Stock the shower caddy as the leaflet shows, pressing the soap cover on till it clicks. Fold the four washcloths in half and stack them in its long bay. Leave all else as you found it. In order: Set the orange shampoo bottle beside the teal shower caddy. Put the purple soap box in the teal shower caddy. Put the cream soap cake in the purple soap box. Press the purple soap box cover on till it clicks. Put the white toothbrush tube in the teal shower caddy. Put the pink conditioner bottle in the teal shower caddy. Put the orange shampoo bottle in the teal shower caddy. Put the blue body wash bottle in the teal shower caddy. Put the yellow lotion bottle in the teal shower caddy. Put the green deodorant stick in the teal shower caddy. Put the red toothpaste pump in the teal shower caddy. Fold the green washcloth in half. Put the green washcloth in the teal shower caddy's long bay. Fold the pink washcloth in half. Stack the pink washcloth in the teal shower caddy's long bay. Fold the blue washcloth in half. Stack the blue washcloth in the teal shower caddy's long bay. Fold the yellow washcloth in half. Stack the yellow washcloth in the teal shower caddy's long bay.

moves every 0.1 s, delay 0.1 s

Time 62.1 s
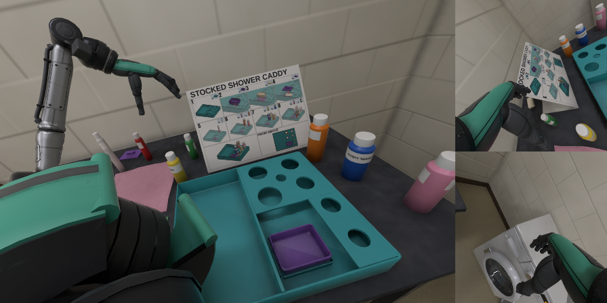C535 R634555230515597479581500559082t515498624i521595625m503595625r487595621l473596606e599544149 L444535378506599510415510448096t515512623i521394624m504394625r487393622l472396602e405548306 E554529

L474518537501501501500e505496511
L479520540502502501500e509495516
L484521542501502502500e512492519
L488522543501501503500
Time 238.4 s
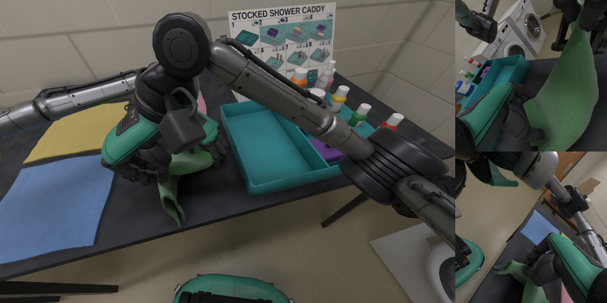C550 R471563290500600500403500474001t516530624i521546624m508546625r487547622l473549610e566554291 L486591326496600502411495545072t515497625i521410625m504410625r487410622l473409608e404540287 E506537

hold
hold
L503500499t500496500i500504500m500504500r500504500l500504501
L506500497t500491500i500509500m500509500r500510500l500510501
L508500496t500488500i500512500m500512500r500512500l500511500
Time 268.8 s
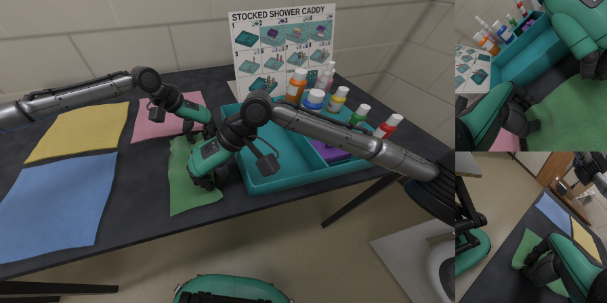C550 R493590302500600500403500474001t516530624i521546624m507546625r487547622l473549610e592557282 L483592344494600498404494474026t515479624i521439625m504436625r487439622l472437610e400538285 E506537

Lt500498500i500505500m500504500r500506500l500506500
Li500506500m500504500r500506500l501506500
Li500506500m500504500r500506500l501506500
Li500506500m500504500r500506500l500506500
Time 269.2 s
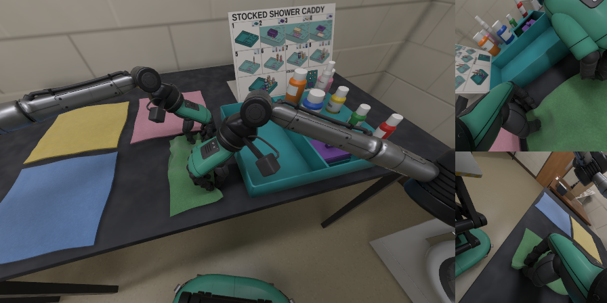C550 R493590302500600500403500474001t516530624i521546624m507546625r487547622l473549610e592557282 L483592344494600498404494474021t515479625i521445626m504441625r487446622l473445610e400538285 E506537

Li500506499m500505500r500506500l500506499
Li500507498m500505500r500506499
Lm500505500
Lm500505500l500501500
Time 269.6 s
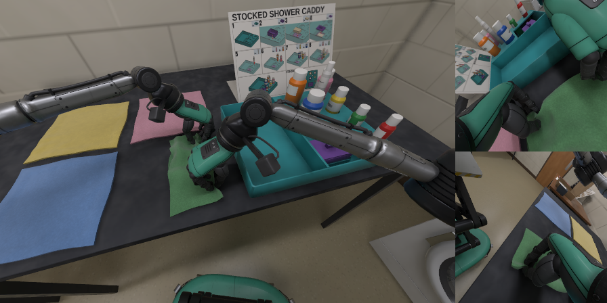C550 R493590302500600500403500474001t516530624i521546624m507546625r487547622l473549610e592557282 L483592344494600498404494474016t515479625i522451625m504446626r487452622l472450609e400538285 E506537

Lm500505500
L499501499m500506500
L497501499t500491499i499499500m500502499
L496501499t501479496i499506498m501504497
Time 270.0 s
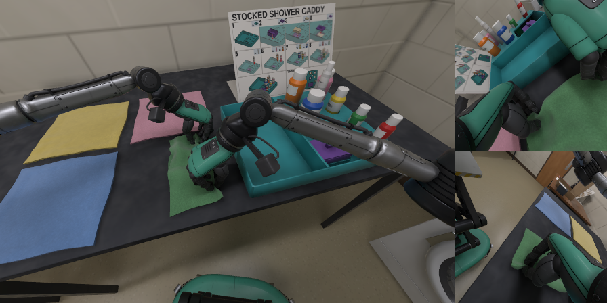C550 R493590302500600500403500474001t516530624i521546624m507546625r487547622l473549610e592557282 L482592343494600499403494475013t515478625i521452625m504449627r487453621l472451609e400538284 E506537

L495500499t503468491i498512495m501507495
L495500498t504465487i498517492m501510495
L495501498t503469488i498517492
L495501498i499518491m501508496
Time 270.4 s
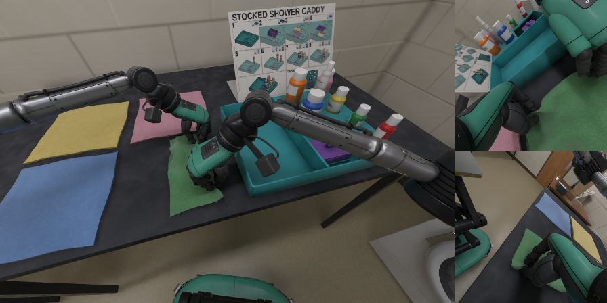C550 R493590302500600500403500474001t516530624i521546624m507546625r487547622l473549610e592557282 L480592343494600499403494474002t515468624i521451625m504451624r487453621l472451609e398538283 E506537

L496500498t503470488i498519491m501509496
L496500498t503470488
L496500499m500510496
L497500499t503469487
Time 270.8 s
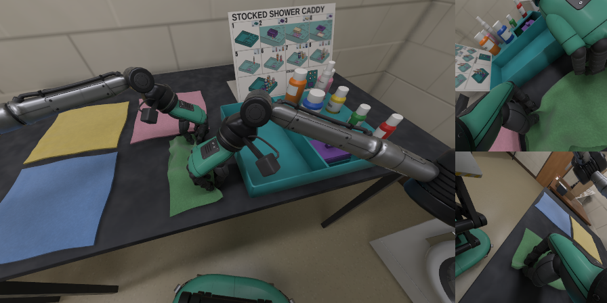C550 R493590302500600500403500474001t516530624i521546624m507546625r487547622l473549610e592557282 L479592342494600499403494475002t516467624i522450626m505451625r487453621l472451609e397538282 E506537

Lm500511495
hold
hold
R499495500 L499496499
R499489500 L498490499
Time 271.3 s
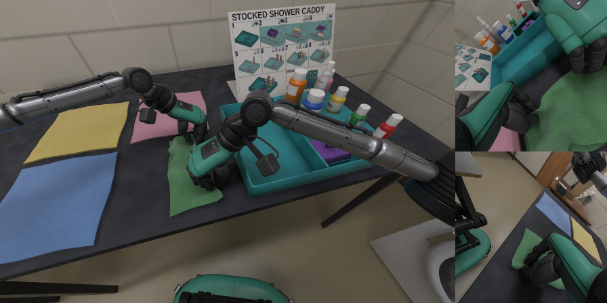C550 R493590302500600500403500474001t516530624i521546624m507546625r487547622l473549610e591557282 L479591342494600498403494475002t516467624i522450626m505452626r487453621l472451609e397538282 E506537

R497484499 L497484499501500499500
R496480498 L497481499e496491497
R494478498e495488507 L496481499500500499500
R493478499 L495481499500500498500
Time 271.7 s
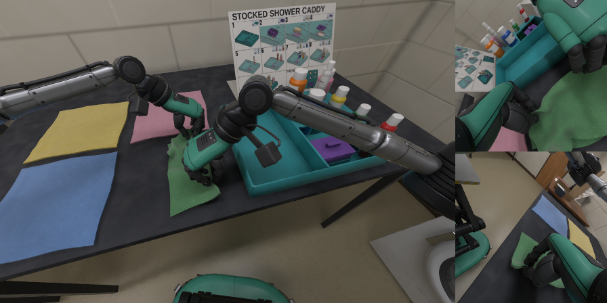C550 R491582302500600500403500474001t516530624i521546624m507546625r487547622l473549610e590553284 L477584342496600499403495474002t516467624i522450626m505452626r487453621l472451609e396535280 E506537

R492478500 L495482499
R492478500 L495482499500500499500
R494477501 L496482501500500499500
R497477502 L498481502500500499500
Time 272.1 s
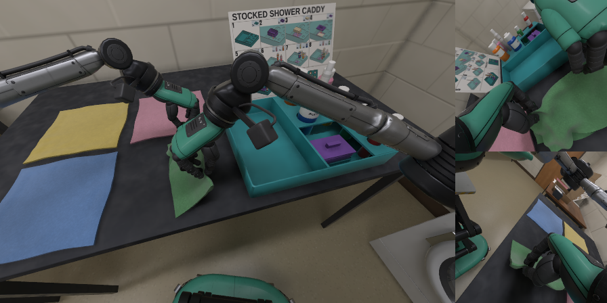C550 R488572302500600500403500474001t516530624i521546624m507546625r487547622l473549610e586549287 L475577342498600500403498474002t516467624i522450626m505452626r487453621l472451609e394533279 E506537

R498477503 L500481503500500499500
R499477504 L501481504500500499500
R499478504 L501482505
R499480505 L501483506
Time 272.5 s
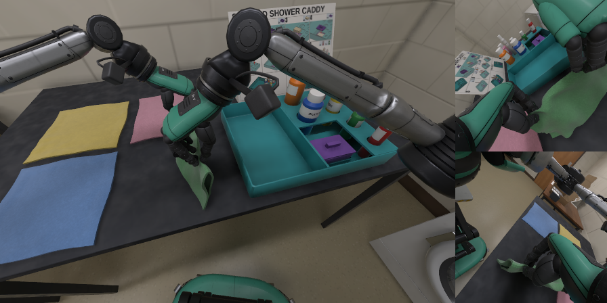C550 R487563304500600500403500474001t516530624i521546624m507546625r487547622l473549610e584544289 L475569344499600500403499474002t516467624i522450626m505452626r487453621l472451609e395531280 E506537

R499482506 L502485507500500499500
R500485506 L502486507
R500487505 L502489505
R501490504 L502491504
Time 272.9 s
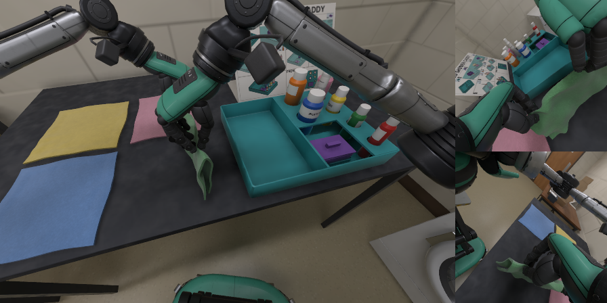C550 R487556306500600500403500474001t516530624i521546624m507546625r487547622l473549610e582541290 L476563346500600500403500474002t516467624i522450626m505452626r487453621l472451609e397530282 E506537

R501494502 L501495502
L500498501
hold
hold
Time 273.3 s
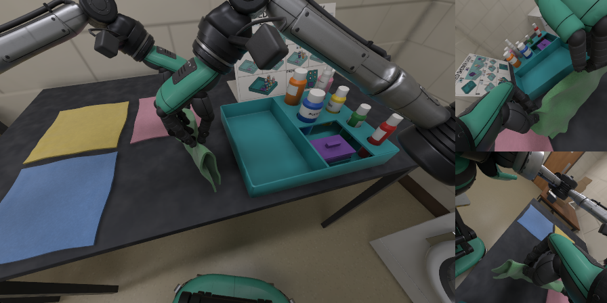C550 R487555307500600500403500474001t516530624i521546624m507546625r487547622l473549610e581540291 L476562347500600500403500474002t516467624i522450626m505452626r487453621l472451609e398530283 E506537

R500500500
hold
hold
hold
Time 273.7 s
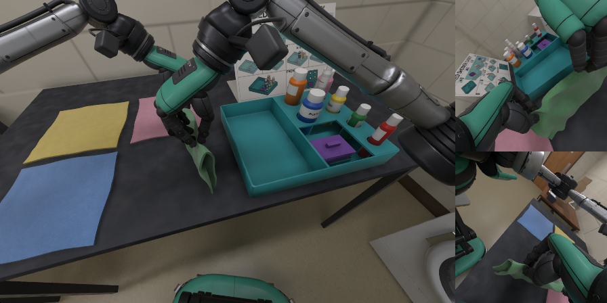C550 R487555307500600500403500474001t516530624i521546624m507546625r487547622l473549610e581540291 L476562347500600500403500474002t516467624i522450626m505452626r487453621l472451609e398530283 E506537

hold
hold
hold
hold
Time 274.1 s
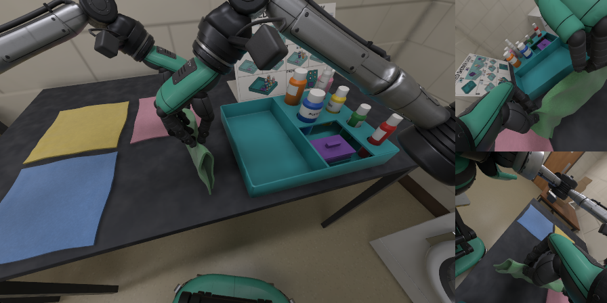C550 R487555307500600500403500474001t516530624i521546624m507546625r487547622l473549610e581540291 L476562347500600500403500474002t516467624i522450626m505452626r487453621l472451609e398530283 E506537

hold
hold
hold
hold
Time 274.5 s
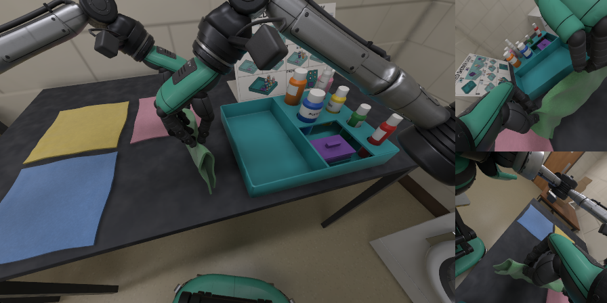C550 R487555307500600500403500474001t516530624i521546624m507546625r487547622l473549610e581540291 L476562347500600500403500474002t516467624i522450626m505452626r487453621l472451609e398530283 E506537

hold
hold
hold
hold
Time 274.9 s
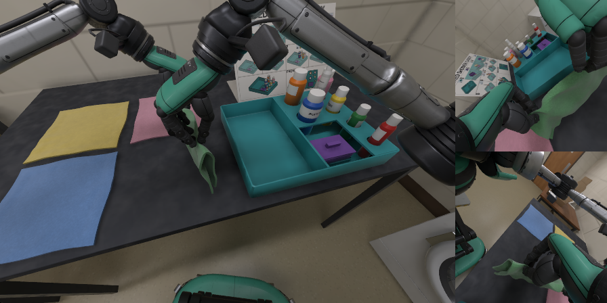C550 R487555307500600500403500474001t516530624i521546624m507546625r487547622l473549610e581540291 L476562347500600500403500474002t516467624i522450626m505452626r487453621l472451609e398530283 E506537

hold
hold
R507499503e507497498 L508499503
R514499505 L516499506
R520500507 L521500508e513496512
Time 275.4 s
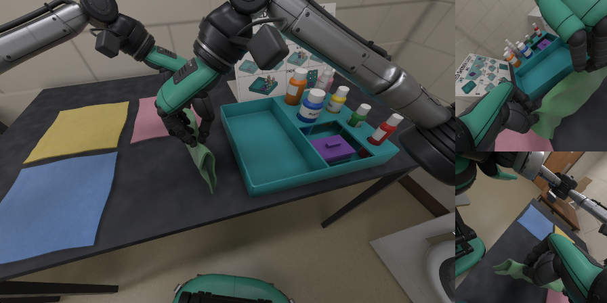C550 R489555308500600500403500474001t516530624i521546624m507546625r487547622l473549610e584540290 L479562348500600500403500474002t516467624i522450626m505452626r487453621l472451609e400529285 E506537

R522500508 L522501508
R522499508 L523499508
R523499507 L523498508
R523500507 L523498508501500500500
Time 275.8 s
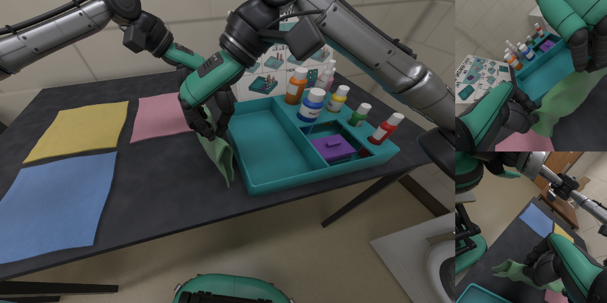C550 R498554311500600500403500474001t516530624i521546624m507546625r487547622l473549610e590541287 L488561351500600499403500474002t516467624i522450626m505452626r487453621l472451609e407528290 E506537

R524500507 L523499508
R524501507 L523500508
R523501506 L523502507
R523503507 L523503506e517497509
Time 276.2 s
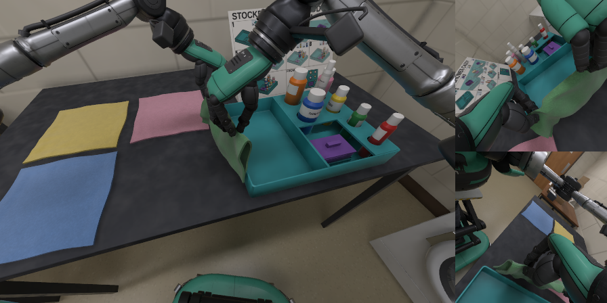C550 R508555314500600500403500474001t516530624i521546624m507546625r487547622l473549610e596542284 L498561355500600500403500474002t516467624i522450626m505452626r487453621l472451609e415528296 E506537

R523506507e514501491 L522504506
R522509506e514501490 L521506506
R521509505 L520508505
R521511505 L519509505
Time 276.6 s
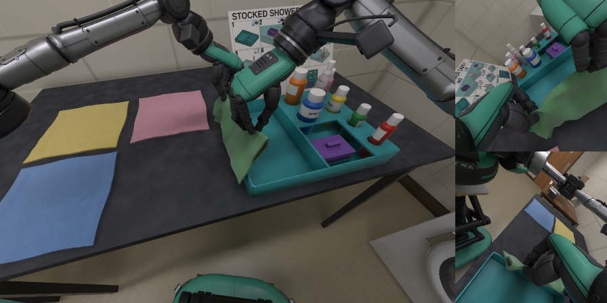C550 R518558317500600500403500474001t516530624i521546624m507546625r487547622l473549610e602544280 L507564358500600500403500474002t516467624i522450626m505452626r487453621l472451609e423528299 E506537

R521512506 L519509505
R521512506 L518510504
R521512505 L518510504
R520513505 L517510504
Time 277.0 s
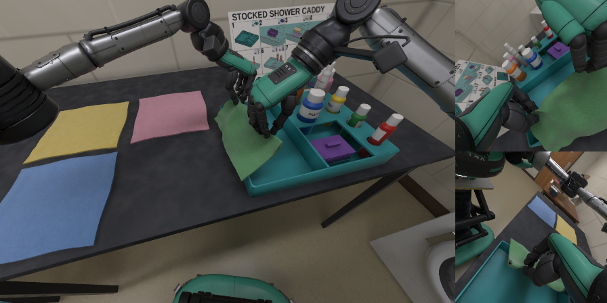C550 R527563319500600500403500474001t516530624i521546624m508546625r487547622l473549610e606546276 L515569360500600500403500474002t516467624i522450626m505452626r487453621l472451609e430529302 E506537

R519515504 L516510504
R518516504 L515512504
R517516504 L515513504
R516517504 L514513504
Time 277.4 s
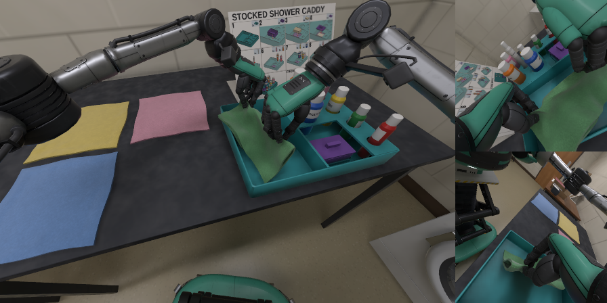C550 R535570321500600500403500474001t516530624i521546624m507546625r487547622l473549610e610549272 L522574362500600500403500474002t516467624i522450626m505452626r487453621l472451609e436532303 E506537

R516518504 L514513503
R515519504 L513515503
R514520504 L512516503
R512520503 L510516503
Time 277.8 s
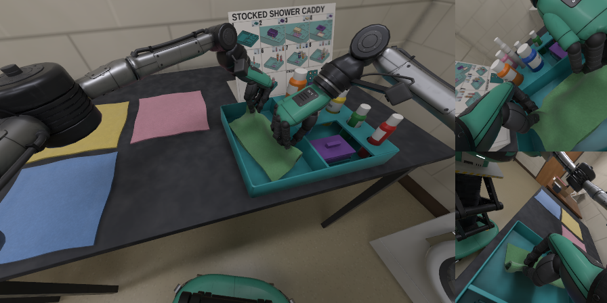C550 R542578323500600500403500474001t516530624i521546624m507546625r487547622l473549610e612552269 L528580364500600500403500474002t516467624i522450626m505452626r487453621l472451609e442535304 E506537

R509519502e505503494 L509515502
R507517502 L507514501e507504501
R506515501 L505513502e506503500
R504513501 L504511502e505503500
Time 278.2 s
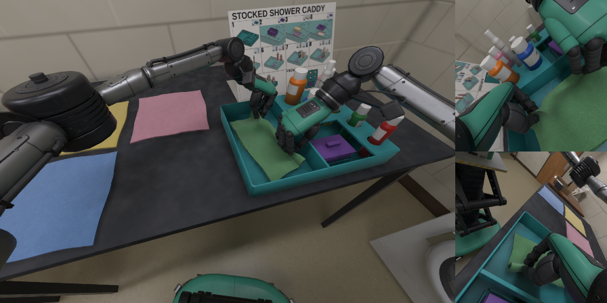C550 R546585324500600500403500474001t516530624i521546624m507546625r487547622l473549610e614553266 L531586364500600500403500474002t516467624i522450626m505452626r487453621l472451609e446537304 E506537

R503511500 L503510500
R502507500
hold
L500500501
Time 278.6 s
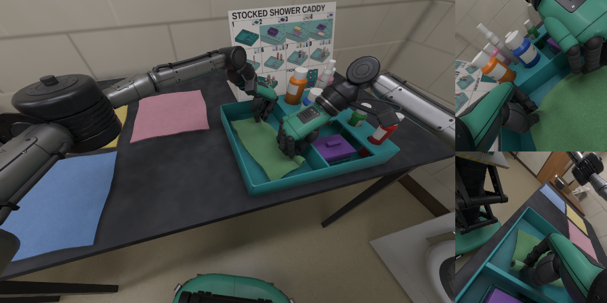C550 R547588325500600501403500474001t516530624i521546624m507546625r488547622l473549610e614553266 L532589365500600500403500474002t516467624i522450626m505452626r487453621l472451609e447538305 E506537

hold
hold
Rt503529489m498493496 Lt502469488
Rt502523492i499492496m497499498r499506501l499504500 Lt501478492i498511495m499503496r500495501l499495501
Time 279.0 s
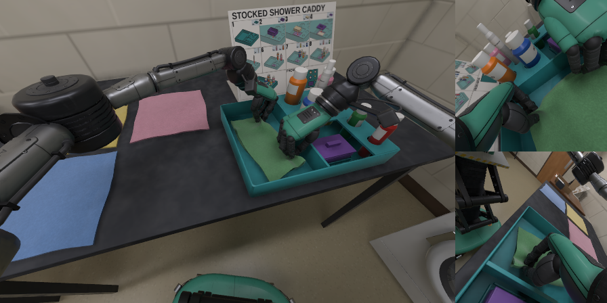C550 R547589325500600500403500474001t516530624i521546624m507546625r488546621l473549610e614554266 L532589365500600500403500474002t516467624i522450626m505452626r487453621l472451609e447538304 E506537

Rt500508498i500508501m497509500r499513501l499509500 Lt500494498i499494500m499491499r500490501l499490501
Rt499498500i500516501m497517500r500516500l499517501 Lt499505500i499485500m499484500r499482501l499483501
Rt499496501i499518501m499515501l500516500 Lt499508501i500485500m500486500r500486500l500483500
Rt499492501i499517500m499515500r501510499l501509499 Lt499510501i500485499m500487500r501492499l501489499
